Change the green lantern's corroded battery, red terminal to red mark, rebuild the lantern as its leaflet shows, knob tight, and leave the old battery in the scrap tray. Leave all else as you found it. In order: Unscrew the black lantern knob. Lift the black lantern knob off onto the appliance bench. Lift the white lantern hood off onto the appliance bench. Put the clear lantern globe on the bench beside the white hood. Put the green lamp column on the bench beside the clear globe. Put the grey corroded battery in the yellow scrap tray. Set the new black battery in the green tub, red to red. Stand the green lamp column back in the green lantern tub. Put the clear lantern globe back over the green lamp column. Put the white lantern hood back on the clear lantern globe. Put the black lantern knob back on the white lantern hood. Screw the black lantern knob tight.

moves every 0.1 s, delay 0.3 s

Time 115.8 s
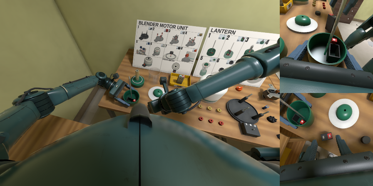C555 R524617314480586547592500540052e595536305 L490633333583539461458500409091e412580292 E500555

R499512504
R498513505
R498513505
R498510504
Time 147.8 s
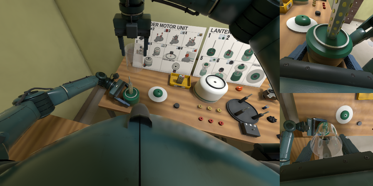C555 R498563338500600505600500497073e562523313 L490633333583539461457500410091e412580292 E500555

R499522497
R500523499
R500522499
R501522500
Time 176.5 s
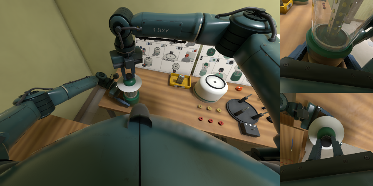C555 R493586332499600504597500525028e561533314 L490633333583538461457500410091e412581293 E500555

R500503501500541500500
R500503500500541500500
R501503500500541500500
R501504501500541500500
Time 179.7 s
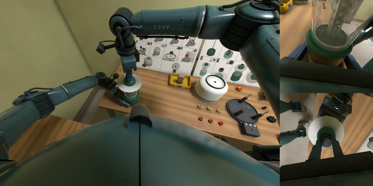C555 R489586337496600499478500598028e561528314 L490633333583539461457500410091e412580293 E500555

R500502499500501501505
R500501499500501501516e500498500
R500501499500500500500e499498500
Re499498500
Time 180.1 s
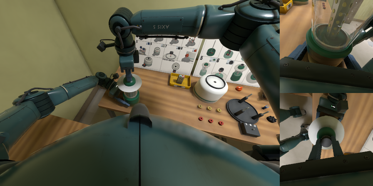C555 R489586337496600499490500599028e560528314 L490633333583538461457500410091e412580293 E500555

hold
R500500500500498500500
R500500500500487500500
R500500500500473500500
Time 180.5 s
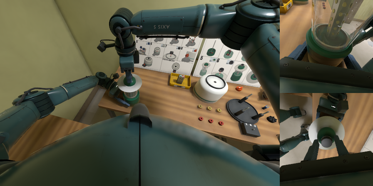C555 R490587337496600500490500600044e561527313 L490633333583539461457500410091e412580292 E500555

R500500500500460500500
R500500500500452500500
R500500500500448500500
R500500500500447500500
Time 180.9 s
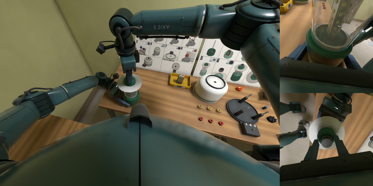C555 R489587337496600499470500595044e561527314 L490633333583539461457500410091e412580292 E500555

R501500501500447500500
R501500501500447500500
R500500500500447500500
R500500500500447500500
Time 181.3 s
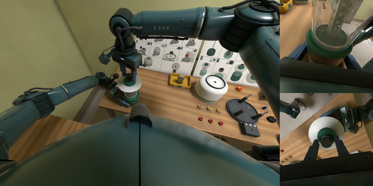C555 R485587336498600496413500549044e561529314 L490633333583539461457500410091e412580292 E500555

R499500500500447500500
R499500500500447500500
R500500500500447500500
R501500501500447500500
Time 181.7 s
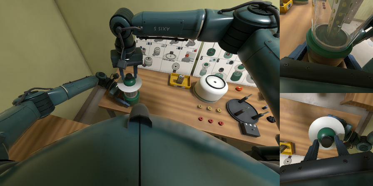C555 R484587333502600495404500473044e561530314 L490633333583539461457500410091e412580292 E500555

R500500500500447500500
R500500499500447500500
R500500499500447500500
R500500500500448500500
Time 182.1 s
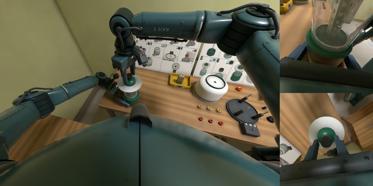C555 R485586329504600498452500412044e561531314 L490633333583539461457500410091e412580292 E500555

R500500500500447500500
R500500500500447500500
R500500500500447500500
R500500500500447500500
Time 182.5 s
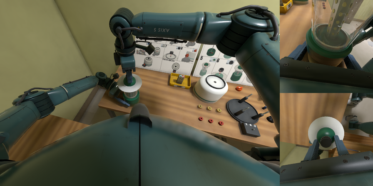C555 R488586327505600501519500402044e561532314 L490633333583539461457500410091e412580292 E500555

R500500501500447500500
R500501501500447500500
R500501500500447500500
R500500500500447500500
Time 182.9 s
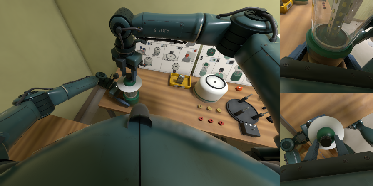C555 R492586329502600505588500453044e561533314 L490633333583539461457500410091e412580292 E500555

R500500500500447500500
R500500500500449499500
R500500500500458499500
R500500500500470500500
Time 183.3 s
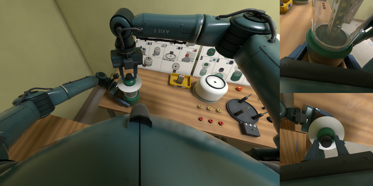C555 R493587332498600505595501530044e562534314 L490633333583539461457500410091e412580292 E500555

R500500500500484500500
hold
hold
R500500500500500500495
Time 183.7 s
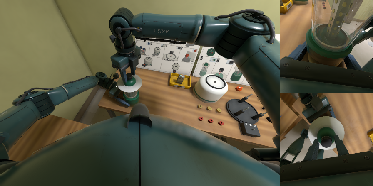C555 R492587335496600503560500580044e561534314 L490633333583539461457500410091e412580292 E500555

hold
R500500500500500500495
R500500500500500500495
R500500500500500500495
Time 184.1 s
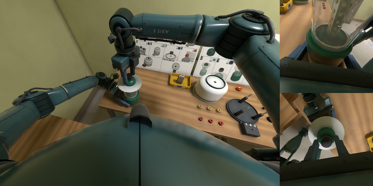C555 R492587335496600503556500583041e561534314 L490633333583539461457500410091e412580292 E500555

R500500500500500500495
R500500500500500500495
R500500500500500500495
hold
